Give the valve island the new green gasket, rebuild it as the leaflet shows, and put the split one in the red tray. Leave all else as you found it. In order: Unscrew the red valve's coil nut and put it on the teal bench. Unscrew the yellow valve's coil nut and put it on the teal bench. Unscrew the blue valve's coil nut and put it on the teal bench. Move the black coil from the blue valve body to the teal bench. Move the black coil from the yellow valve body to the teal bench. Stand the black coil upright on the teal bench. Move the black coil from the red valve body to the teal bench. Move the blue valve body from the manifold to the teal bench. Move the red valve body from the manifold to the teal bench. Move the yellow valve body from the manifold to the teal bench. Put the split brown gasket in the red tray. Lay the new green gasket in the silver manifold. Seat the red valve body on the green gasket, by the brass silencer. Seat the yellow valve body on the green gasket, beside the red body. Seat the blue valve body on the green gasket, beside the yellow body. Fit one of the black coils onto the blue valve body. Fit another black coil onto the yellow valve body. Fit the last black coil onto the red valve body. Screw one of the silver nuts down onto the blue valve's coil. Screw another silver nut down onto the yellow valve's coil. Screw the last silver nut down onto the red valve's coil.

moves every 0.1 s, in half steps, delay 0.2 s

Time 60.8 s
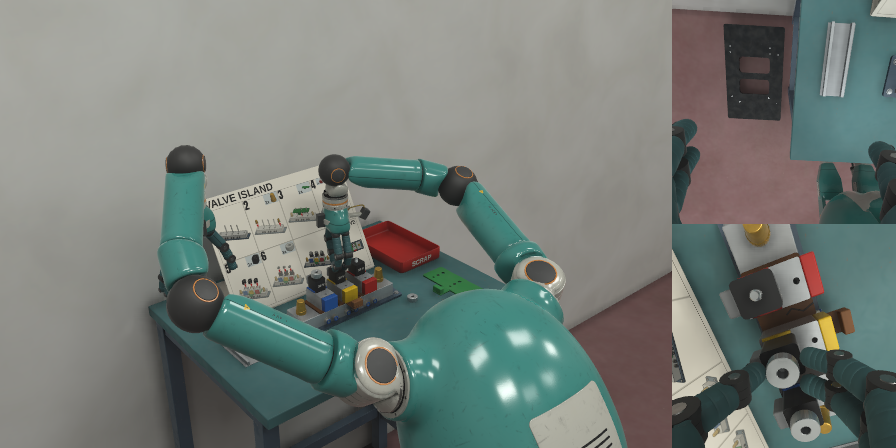C526 R495721651500600500526501403025t500478646i512520646m488520646e566679662 L428687579500600501579499561126t500575645i512426647m488426647e440664514

R500498500500612500500
R500500500500612500500m500501500
R500502500500612500500e505484494
R500500500500610500500i500501500
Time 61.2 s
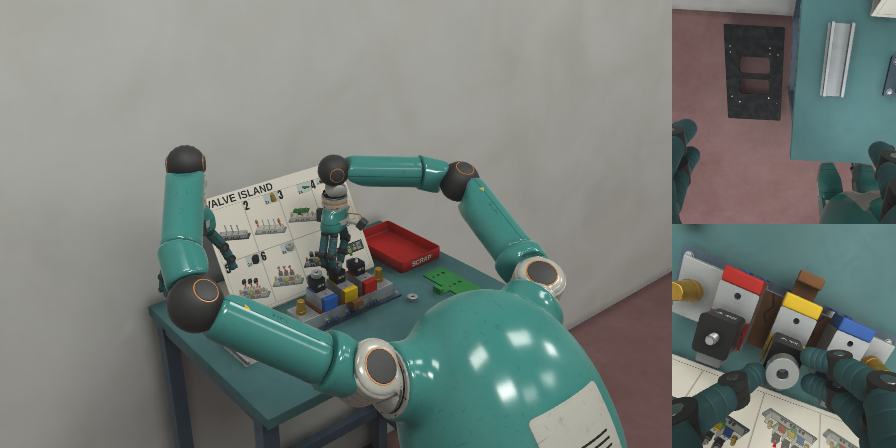C526 R495721651500600500437500422026t500477645i512520646m488520646e567675661 L428687579500600501579499561126t500575645i512426647m488426647e440664514

R500500500500610500500e505480491
R500500500498612499500m500501500
R500500500498612499500t500500501i500501501
R500502500500610500500e503480490
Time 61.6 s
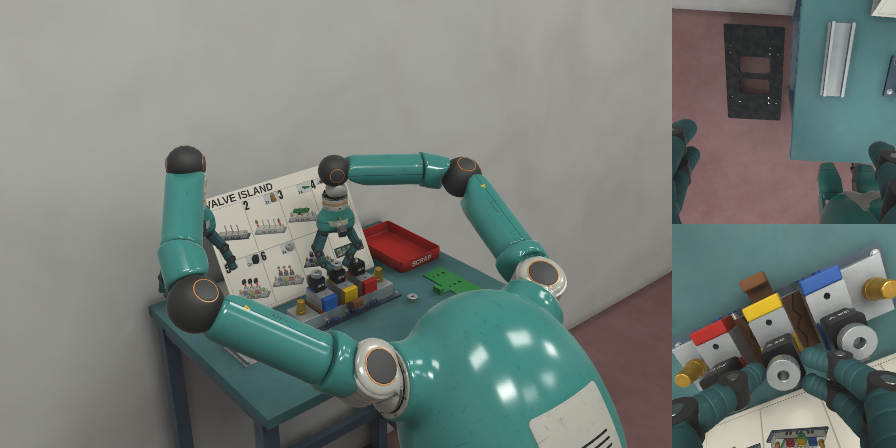C526 R495721651500600500400500494027t500477645i512521646m488521646e568671659 L428687579500600501579499561126t500575645i512426647m488426647e440664514

R500500500500610500500
R500498500500612500500
R500500500500612500500e503478487
R500502500500612500500
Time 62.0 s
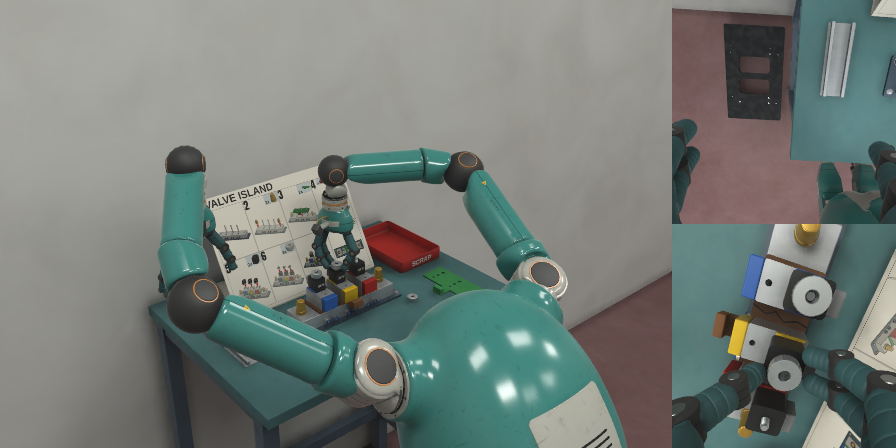C526 R495721651500600500421500562028t500477646i512522647m488522646e569668658 L428687579500600501579499561126t500575645i512426647m488426647e440664514

R501500498500610500500
R500500500500610500500
R500500500500612500500e498492496
R500500500500612500500e500502503
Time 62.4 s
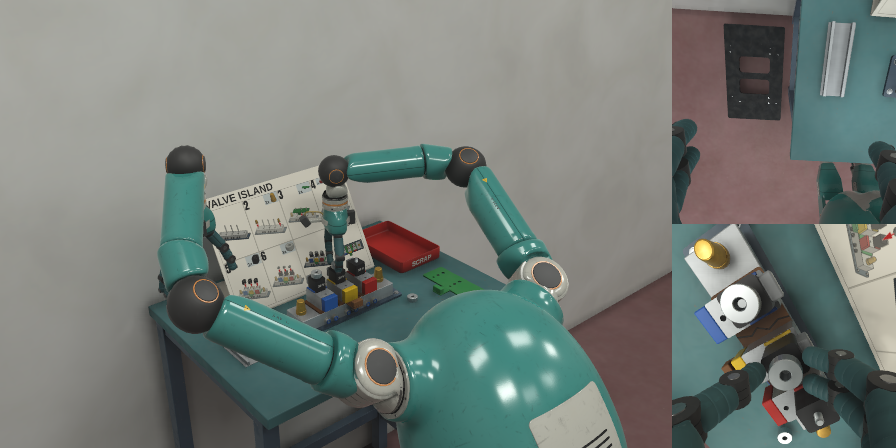C526 R495721651500600500504500600028t500477646i512522647m488522646e569663655 L428687579500600501579499561126t500575645i512426647m488426647e440664514

R500500500500602500500
R500500500498564499500
R498498499500524500500
R500500500
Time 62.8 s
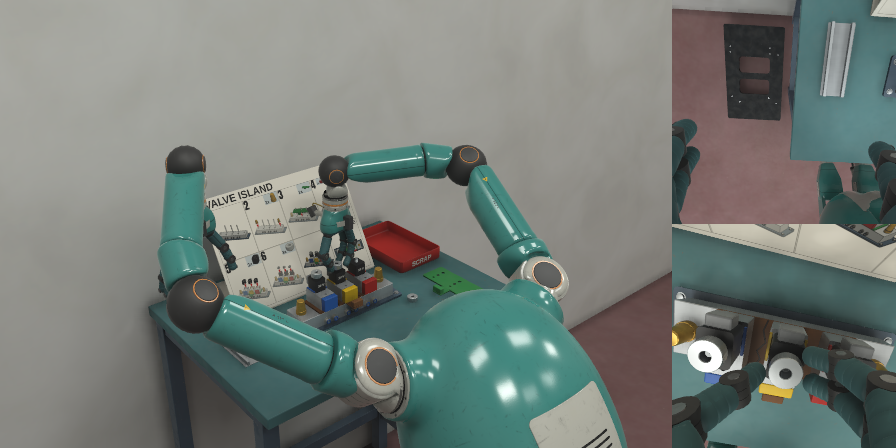C526 R495721651500600500572500569028t500477646i512522647m488522646e569663654 L428687579500600501579499561126t500575645i512426647m488426647e440664514

hold
hold
hold
R500500500500498500500t500506500i500494500m500496501
R500500500500496500500
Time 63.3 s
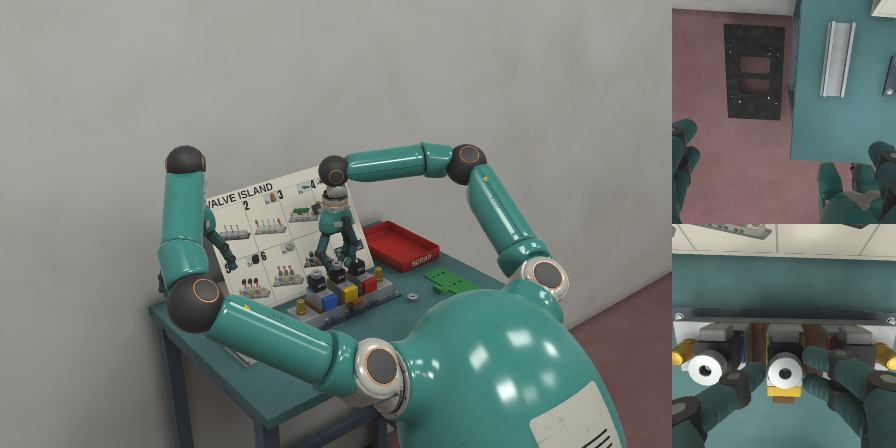C526 R495721651500600500575500566028t500477646i512522647m488522646e569662654 L428687579500600501579499561126t500575645i512426647m488426647e440664514

R500500500500496500500t500506500i500494500m500495500
R500500500500496500500t500502499i500499499m500498499
R500500500500494500500t500507497i500495498m500495498
R500500500500494500500t500513495i500490496m500491497
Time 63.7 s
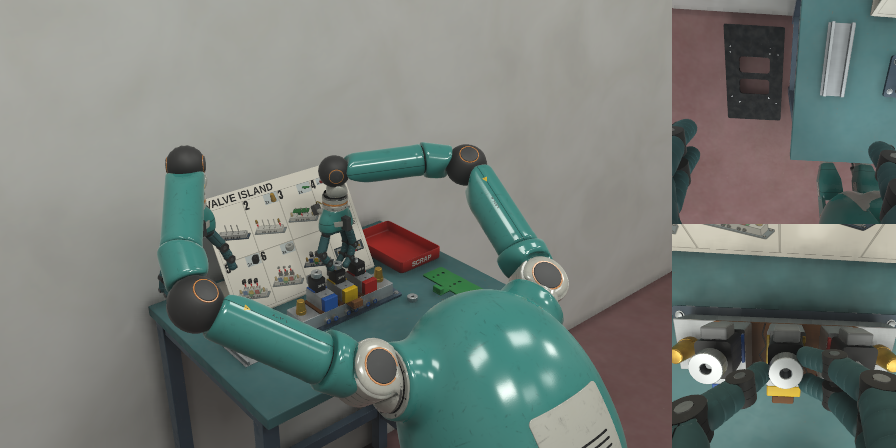C526 R495721651500600500573500568019t500481646i512518647m488518647e569662654 L428687579500600501579499561126t500575645i512426647m488426647e440664514

R500500500500490500500t500517493i500487495m500489496
R500500500500482500500t500513494i500489496m500492497
R502498501500462500500t500510496i500491497m500494498
R502498501500442500500
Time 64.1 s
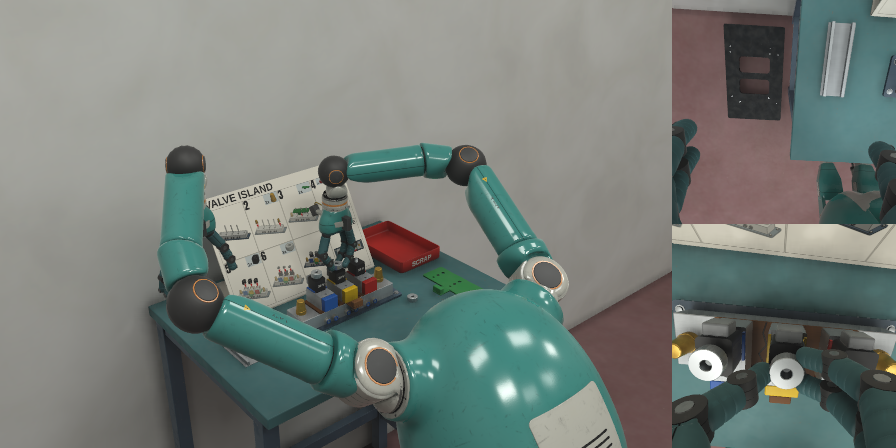C526 R495721651500600500567500574016t500483645i512517646m488516646e569663655 L428687579500600501579499561126t500575645i512426647m488426647e440664514

R500498500500418500500
R499498502500398500500e498516509
R499498502500390500500
R499498502500390500500t500512496m500493498
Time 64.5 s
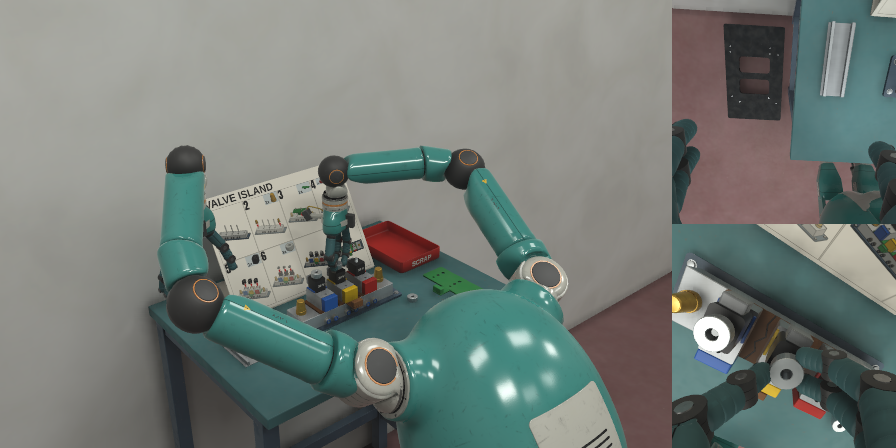C526 R495721651500600500514500599017t500483645i512517646m488516646e569667657 L428687579500600501579499561126t500575645i512426647m488426647e440664514

R499498502499388502500t500513495i500490497m500492497e499518510
R497498500499388502500t500515494i500489496m500491497
R498498499502388501500t500516493i500489496m500490496
R498498499502388501500e496514507
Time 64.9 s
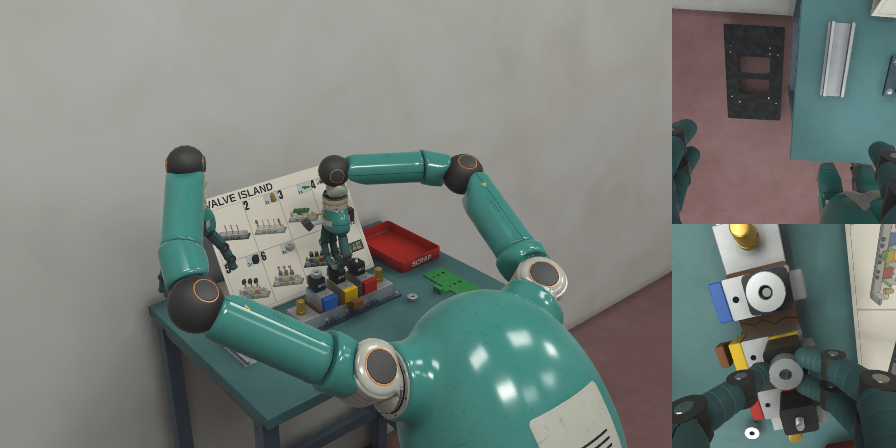C526 R495721651500600500445500583016t500482645i512516646m488516646e568670659 L428687579500600501579499561126t500575645i512426647m488426647e440664514

R498498499500388500500
R497498497500390500500
R497498497499388502500e496514505
R497498497499388502500
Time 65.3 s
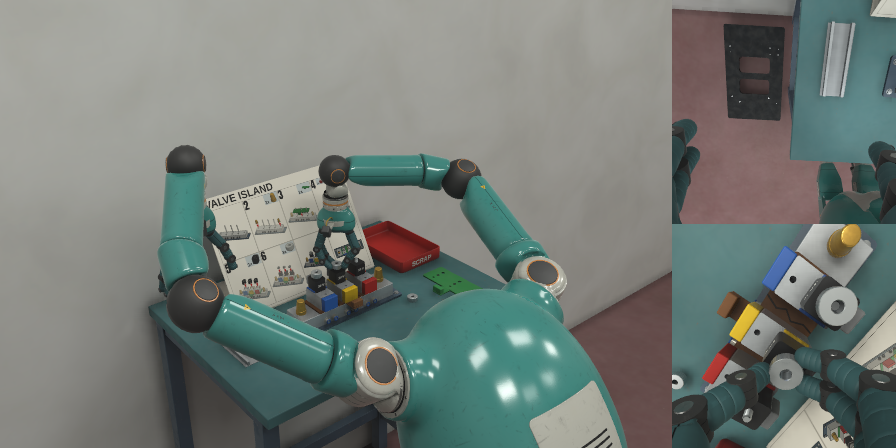C526 R495721651500600500401500516016t500483645i512516646m488516646e568674661 L428687579500600501579499561126t500575645i512426647m488426647e440664514

R497498497500388500500
R498498496500388500500e493512502
R498498496500388500500
R498498496500388500500
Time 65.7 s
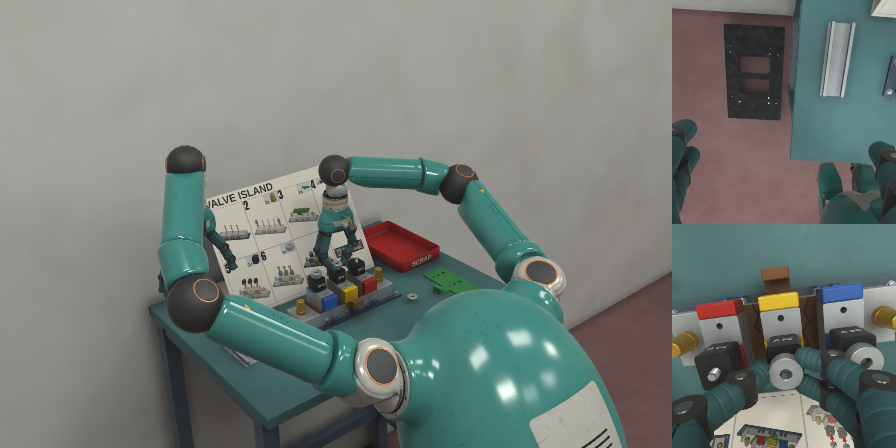C526 R495721651500600500429500430016t500483645i512516646m488516646e567678662 L428687579500600501579499561126t500575645i512426647m488426647e440664514

R500498494500388500500e495514503
R500498494500388500500
R500498494500388500500e496510502
R501498496499388502500
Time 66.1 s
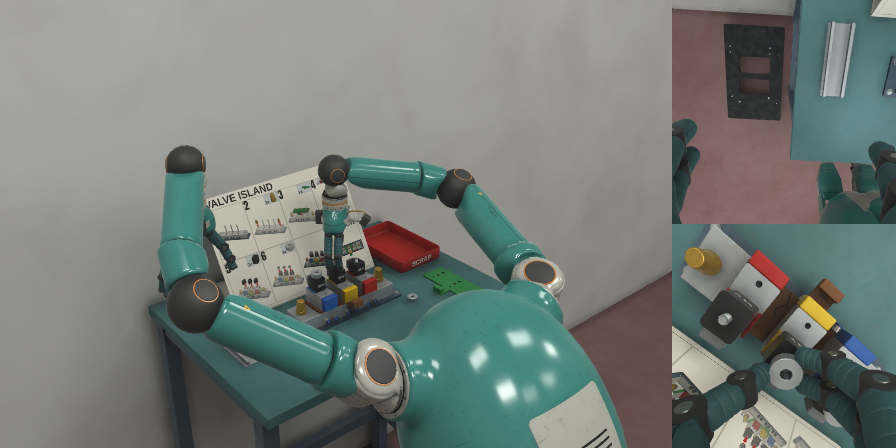C526 R495721651500600500504500400016t500483645i512516646m488516646e565681663 L428687579500600501579499561126t500575645i512426647m488426647e440664514

R501498496500386500500e503498500
R501498496500388500500e503490497
R503498497500388500500
R503498497500396500500e499506502
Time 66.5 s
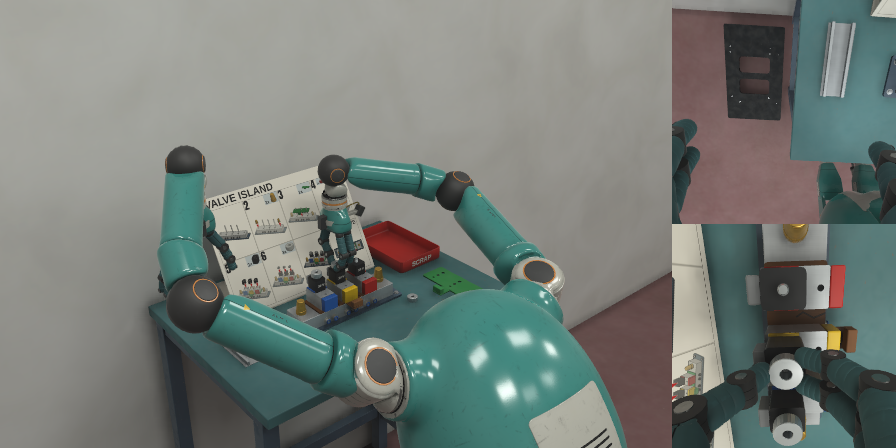C526 R494721651500600500577500436016t500483645i512516646m488515646e565682663 L428687579500600501579499561126t500575645i512426647m488426647e440664514

R503498497500434500500
R503498497500476500500
hold
hold
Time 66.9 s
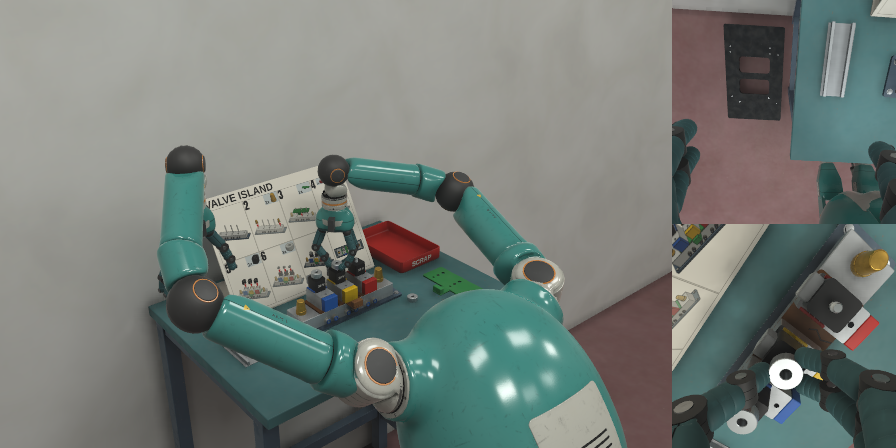C526 R494721651500600500598500481016t500483645i512516646m488515646e565683663 L428687579500600501579499561126t500575645i512426647m488426647e440664514

R503498500500506500500t500508497i500494498m500495498
R503498500500516500500t500499500i500499500m500499500
R501498498500544500500t500499500i500502500m500501500
R501498498500572500500t500498500i500503500m500503500
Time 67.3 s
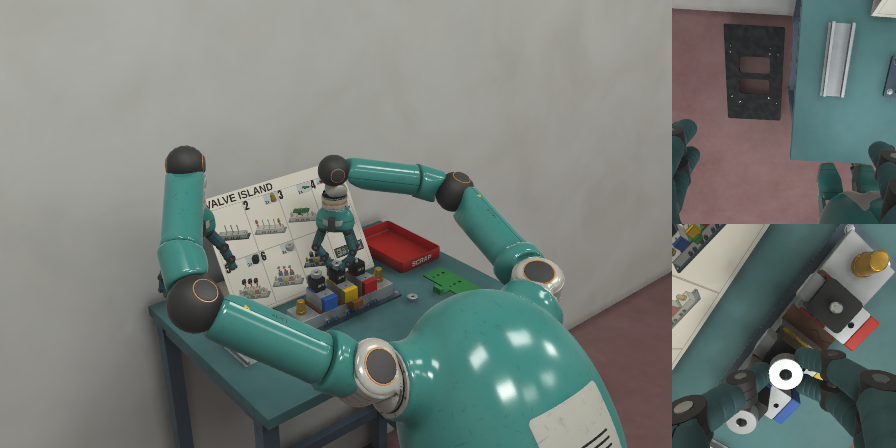C526 R495721651500600500597500476018t500481646i512516646m488516646e565683663 L428687579500600501579499561126t500575645i512426647m488426647e440664514

R501500498498594499500t500497500i500504500m500504500e505486497
R501500498498606499500i500503500
R500500500500610500500t500499499
R500500500500610500500e504484495
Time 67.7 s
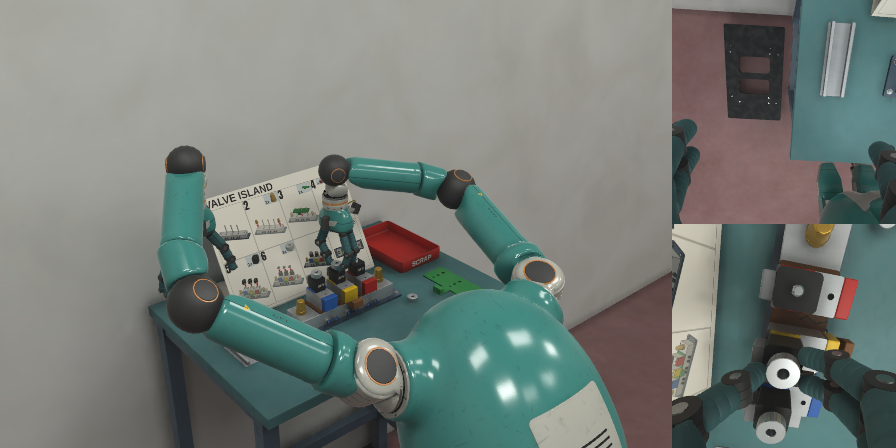C526 R495721651500600500563500422025t500478646i512520646m488519646e566680663 L428687579500600501579499561126t500575645i512426647m488426647e440664514

R500500500498612499500
R500500500498612499500
R500502500498612499500i500501500e505482494
R500500500500610500500
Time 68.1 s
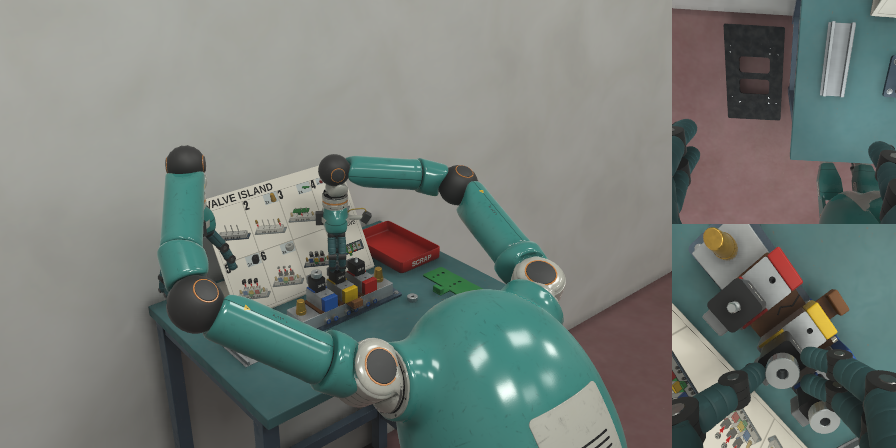C526 R495721651500600500495500400026t500477645i512521647m488520646e566678662 L428687579500600501579499561126t500575645i512426647m488426647e440664514

R500498500500610500500m500501500
R500500500500612500500e502484494
R500500500500612500500
R500500500498612499500m500501500e505480491
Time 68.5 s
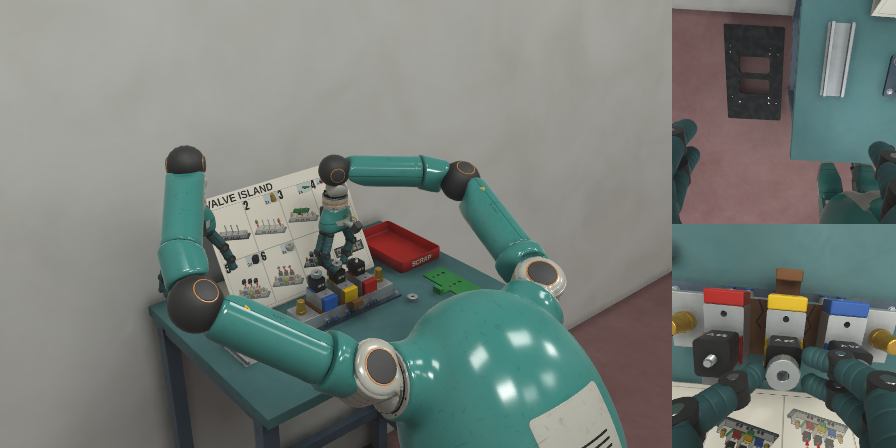C526 R495721651500600500423500436027t500477645i512522647m488521646e567675661 L428687579500600501579499561126t500575645i512426647m488426647e440664514

R500500500498610499500
R500500500500610500500
R500500500500610500500e503480490
R502502501498612499500
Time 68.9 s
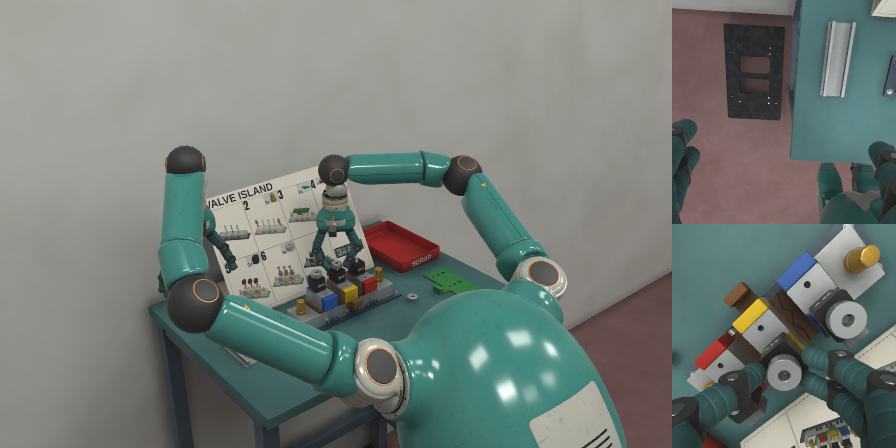C526 R495721651500600500401500515027t500477645i512522647m488522646e568671659 L428687579500600501579499561126t500575645i512426647m488426647e440664514

R501500498500612500500
R500500500501612498500e502480489
R500500500500612500500
R500500500500610500500e502476486
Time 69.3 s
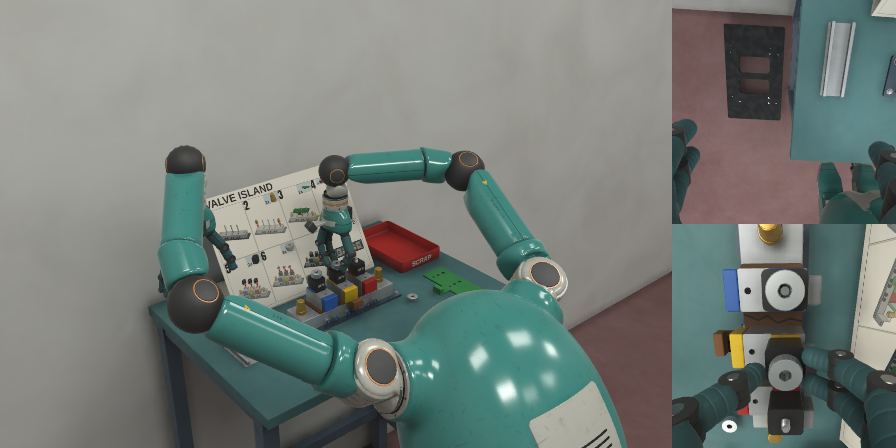C526 R495721651500600500445500583027t500477645i512522647m488522646e569667658 L428687579500600501579499561126t500575645i512426647m488426647e440664514

R500502500498610499500
R500500500500612500500e500492494
R500500500500612500500
R500498500500604500500
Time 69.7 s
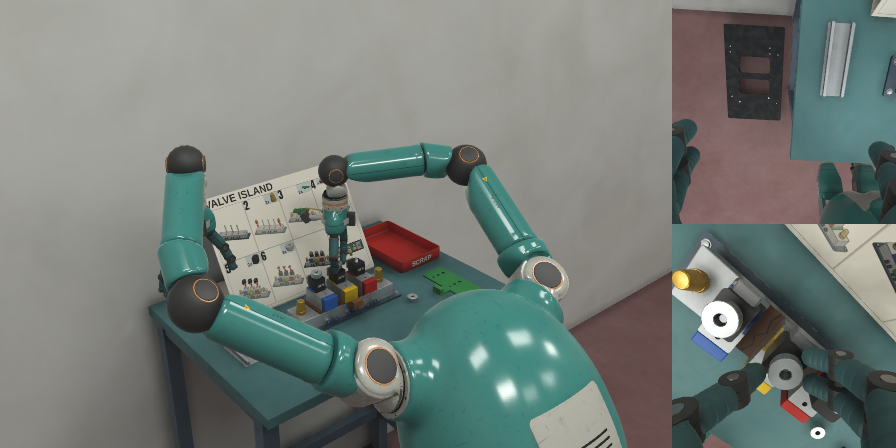C526 R495721651500600500534500594027t500477645i512522647m488522646e569663655 L428687579500600501579499561126t500575645i512426647m488426647e440664514

R500498500500564500500
R500502500500522500500
hold
hold
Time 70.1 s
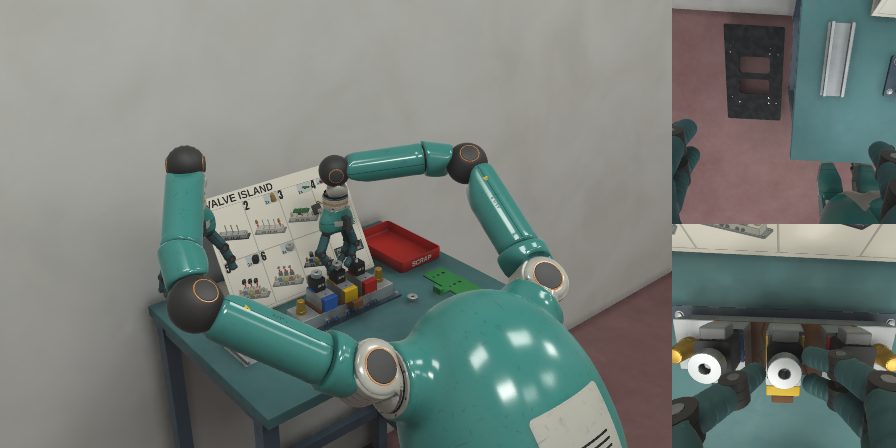C526 R495721651500600500575500566027t500477645i512522647m488522646e569661654 L428687579500600501579499561126t500575645i512426647m488426647e440664514

Rt500503500i500496500m500496500
R500498500500496500500t500504500i500495500
R500500500500494500500i500495500m500496500
Rt500504500i500495500m500496500
R502500501500496500500t500499500i500499500m500501500
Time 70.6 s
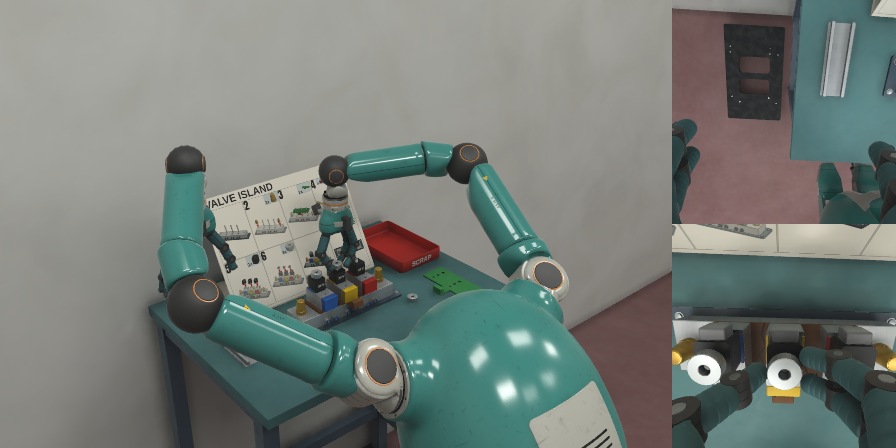C526 R495721651500600500574500568022t500480645i512518647m488519646e569661654 L428687579500600501579499561126t500575645i512426647m488426647e440664514

R502500501500494500500t500505498i500496498m500497499
R500500500500488500500t500510496i500492497m500493498
R500500500500480500500t500514494i500490496m500490496
R500500500500464500500t500513495m500492497
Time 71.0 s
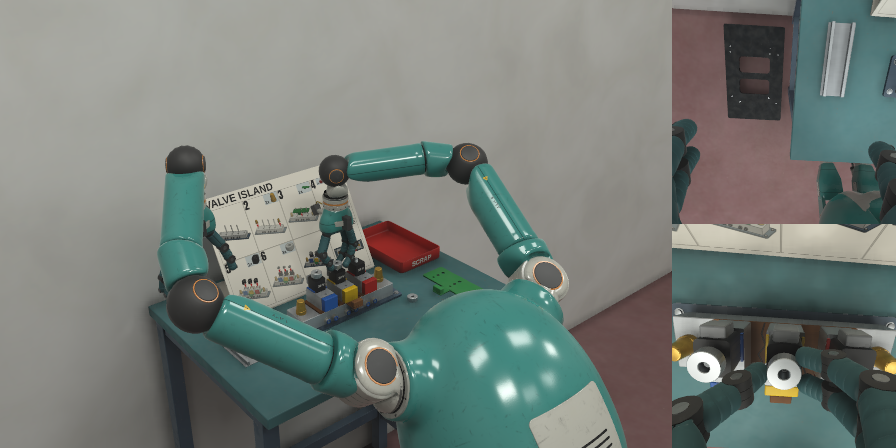C526 R495721651499600500571500571019t500480645i512516646m488516646e569662654 L428687579500600501579499561126t500575645i512426647m488426647e440664514

R500498500500442500500t500513495i500490496m500492497e499506504
R500498500500418500500t500510497i500492498m500495499
R500498500500398500500
R500498500500390500500m500494498e498520511
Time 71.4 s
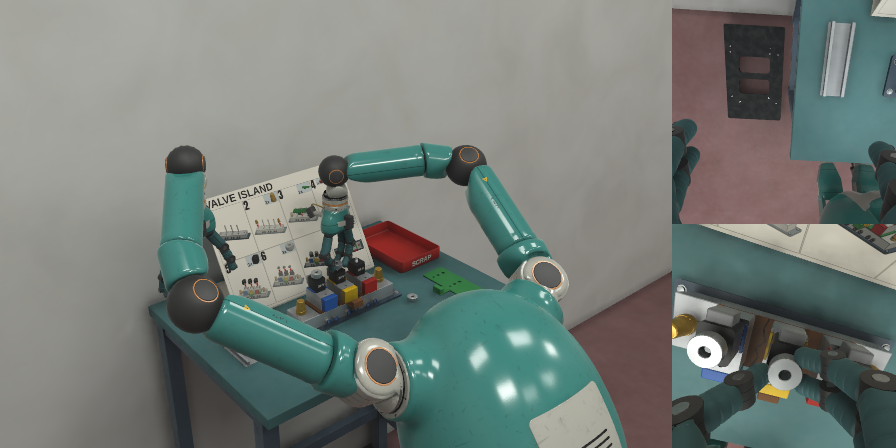C526 R495721651500600500550500587017t500482644i512516646m488515645e569663655 L428687579500600501579499561126t500575645i512426647m488426647e440664514

R500500500500390500500m500493497
R500500500499390502500t500512495i500490496m500492497e501518511
R500498500499388502500t500514495i500489496m500491497
R498498499502388501500t500512495i500490496m500492497
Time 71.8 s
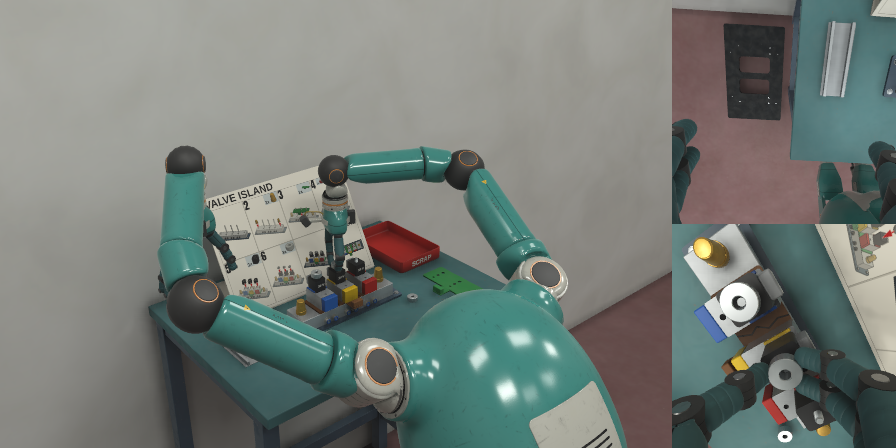C526 R495721651500600500464500593017t500482645i512516647m488515646e569668658 L428687579500600501579499561126t500575645i512426647m488426647e440664514

R498498499500388500500t500514495i500489496m500491497e496518507
R498498499500388500500t500514494m500490496
R498498499500388500500e496512505
R498498499500388500500
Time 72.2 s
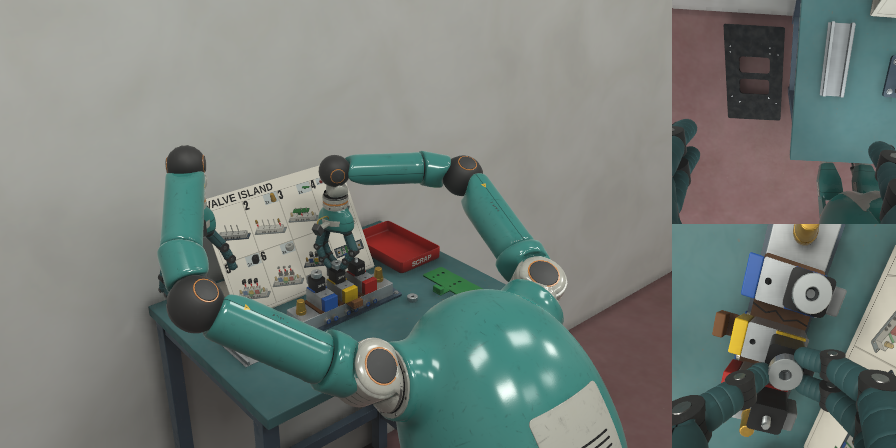C526 R495721651500600500411500545016t500482645i512516646m488515646e568672660 L428687579500600501579499561126t500575645i512426647m488426647e440664514

R498498499500388500500
R498498499499388502500e495516506
R498498499499388502500
R498498499502388501500
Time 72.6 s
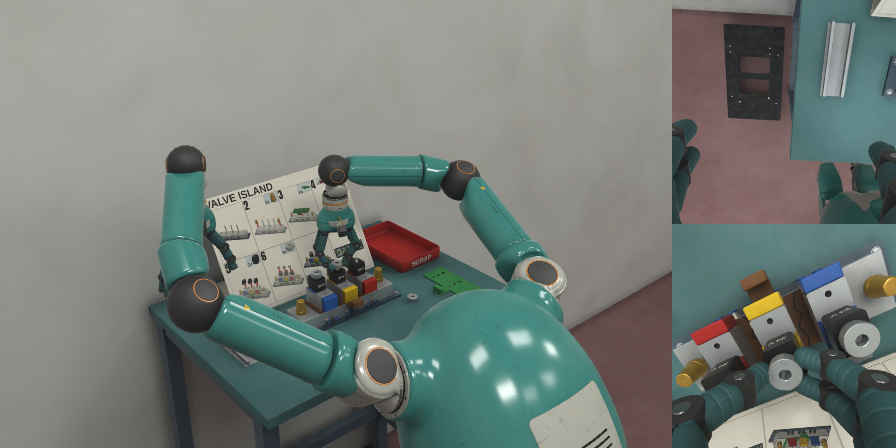C526 R495721651500600500411500455016t500482645i512516646m488515646e567676662 L428687579500600501579499561126t500575645i512426647m488426647e440664514

R500498497502390501500e495512503
R500498497500390500500
R500498497500388500500e496510502
R500498497500388500500
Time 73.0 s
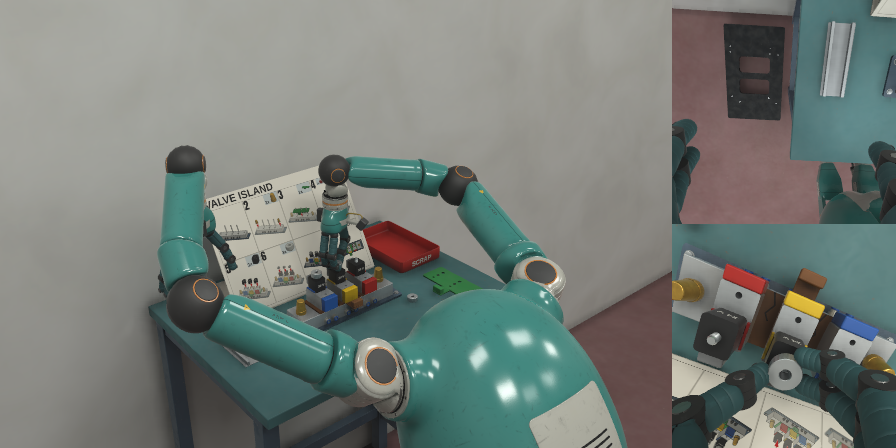C526 R495721651500600500464500407016t500482645i512516646m488515646e567679662 L428687579500600501579499561126t500575645i512426647m488426647e440664514

R500498497500388500500
R500498497500388500500e496510502
R501498498502388501500
R501498498502388501500
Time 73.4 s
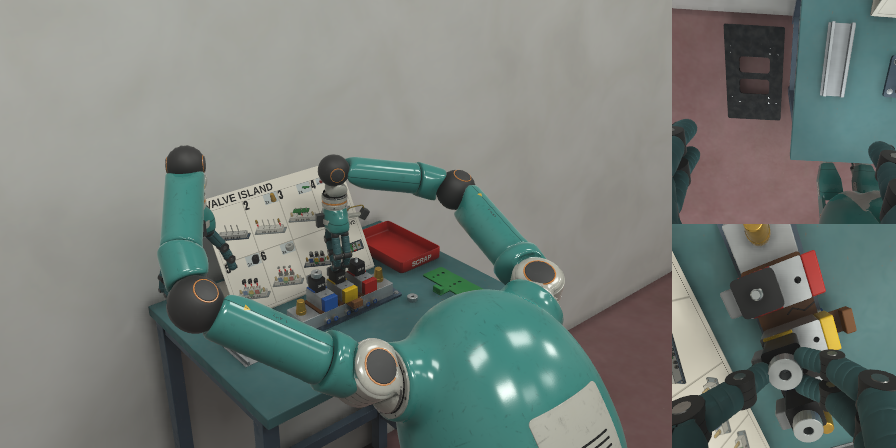C526 R494721651500600500554500416016t500482645i512516646m488515646e565682663 L428687579500600501579499561126t500575645i512426647m488426647e440664514

R500498500500396500500e499508502
R500498500500436500500
R500498500500476500500t500512495i500490496m500492497
Rt500509497i500492497m500494498
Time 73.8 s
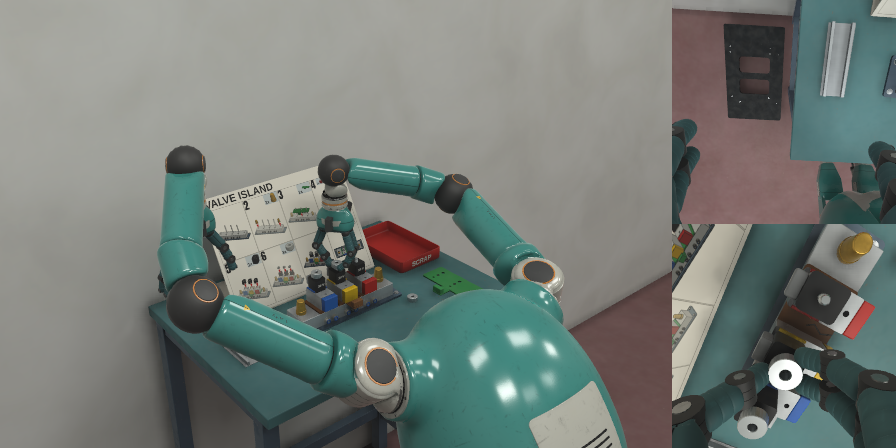C526 R494721651500600500597500477016t500482645i512516646m488515646e564684664 L428687579500600501579499561126t500575645i512426647m488426647e440664514

hold
hold
hold
R502498501500506500500t500505498i500496499m500497499
R502498501500518500500t500501500i500499500m500499500
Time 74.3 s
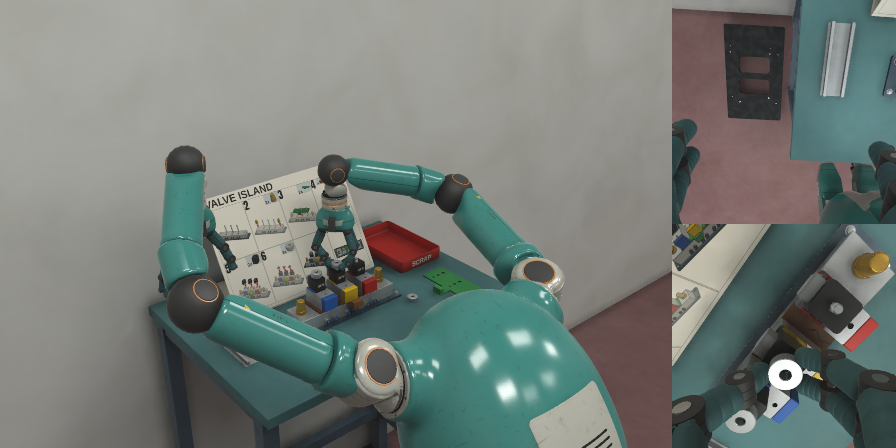C526 R494721651500600500598500481017t500482645i512516646m488516646e564684664 L428687579500600501579499561126t500575645i512426647m488426647e440664514

R500498500500544500500t500499500i500502500m500501500
R500500500500570500500t500497500i500503500m500503500e508472494
R500500500500592500500i500503500m500503500
R501500498500606500500t500498500e508474494
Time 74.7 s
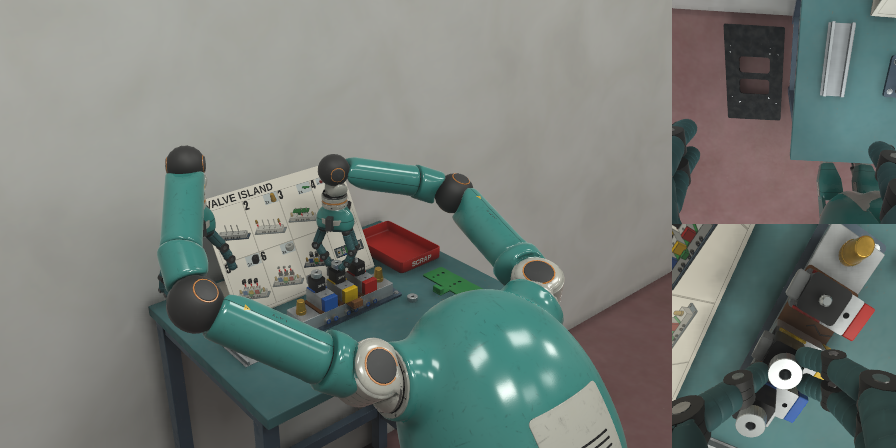C526 R494721651500600500588500452021t500480645i512518647m488517646e565682663 L428687579500600501579499561126t500575645i512426647m488426647e440664514

R500502500498610499500i500503500m500502500
R500500500500610500500m500502500
R500500500500610500500e504486495
R500500500498612499500
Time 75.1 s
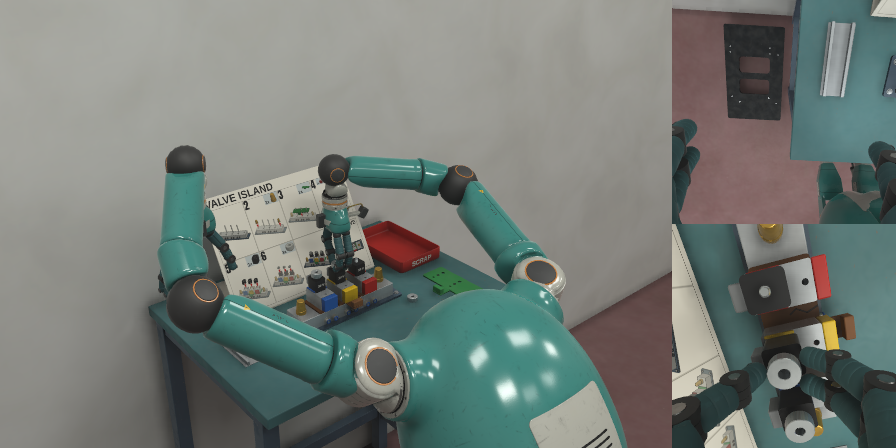C526 R495721651500600500526500403026t500478645i512521647m488520646e566678662 L428687579500600501579499561126t500575645i512426647m488426647e440664514

R500498500498612499500t500499500m500501500e504482493
R500500500500610500500
R500500500500612500500
R501502498498612499500e504482493
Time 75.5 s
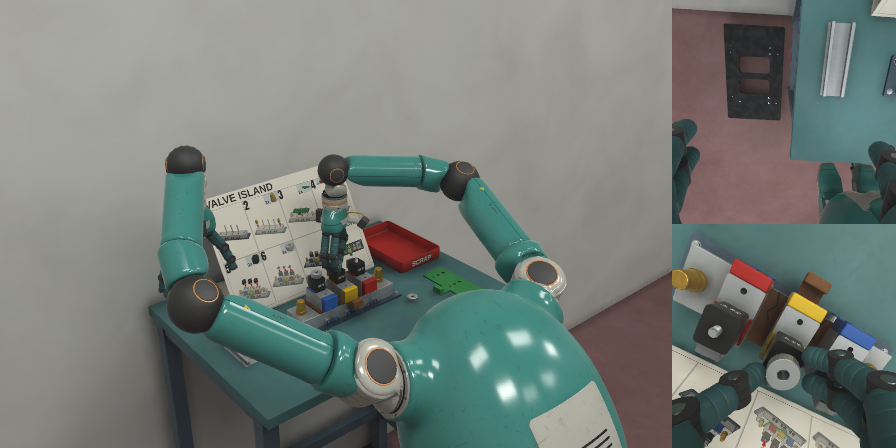C526 R495721651500600500446500416027t500477645i512522647m488521646e567674661 L428687579500600501579499561126t500575645i512426647m488426647e440664514

R500500500498612499500
R500498500500610500500
R502500501501610498500
R500500500500612500500
